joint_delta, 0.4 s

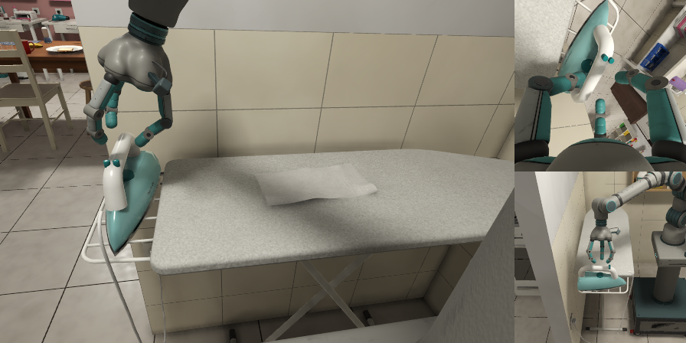R joints -37 -1 40 63 21 64 -58, 505 397 1045, 0 40 -92, 3 91 40, 62, tips 0 -41 179, 35 20 179, -35 20 179. Camera -62 239 1294, 83 -17 -52, -17 -98 4

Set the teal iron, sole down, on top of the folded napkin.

R498517506495505486487501t500500500i500500500m500500500
